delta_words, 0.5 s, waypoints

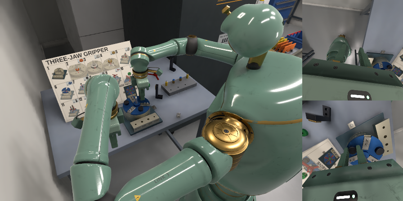R -46 595 701, 1 100 0, 27 0 -96, 23. L -128 515 384, 0 100 -1, -38 1 93, 38. Base. Camera 685, 0 67 75, 100 0 0

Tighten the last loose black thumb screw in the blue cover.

R left 1 near 1 ccw 63 open 15 L right 0 B500500500
